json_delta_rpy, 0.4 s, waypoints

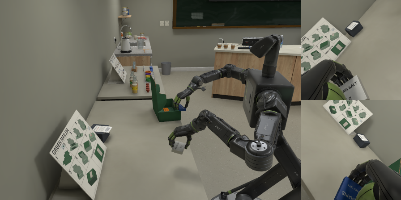R 481 -244 932, 14 9 -99, 79 59 16, 48, tips 14 15 124, 20 78 125, 4 78 125, -13 78 121, -28 74 109. L 445 248 944, 12 -1 -99, -98 14 -12, 49, tips 15 -13 124, 21 -77 125, 4 -77 125, -12 -78 122, -27 -73 109. Base. Camera 364 1275 1610, 20 -90 -38, -98 -22 -1

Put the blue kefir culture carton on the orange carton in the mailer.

{"right": {"position": {"x": 15.9, "y": -96.6, "z": -0.2}, "rotation": {"roll": 1.2, "pitch": -1.3, "yaw": -7.1}, "grip": 0.35, "thumb": {"thumb_x": 0.3, "thumb_y": 28.9, "thumb_z": -6.9}, "index": {"index_x": -0.3, "index_y": -16.8, "index_z": -3.0}, "middle": {"middle_x": 0.0, "middle_y": -9.7, "middle_z": -2.1}, "ring": {"ring_x": 0.4, "ring_y": -2.6, "ring_z": -0.5}, "little": {"little_x": 0.1, "little_y": -0.2, "little_z": 0.0}}, "left": {"position": {"x": 0.0, "y": 0.0, "z": 0.3}, "rotation": {"roll": 0.1, "pitch": 0.0, "yaw": 0.0}, "grip": 0.36, "thumb": {"thumb_x": 3.0, "thumb_y": -30.0, "thumb_z": -6.0}, "index": {"index_x": -0.9, "index_y": 16.9, "index_z": -3.0}, "middle": {"middle_x": 0.5, "middle_y": 10.0, "middle_z": -2.6}, "ring": {"ring_x": -1.0, "ring_y": 4.0, "ring_z": -1.0}, "little": {"little_x": 0.0, "little_y": 0.2, "little_z": 0.0}}}
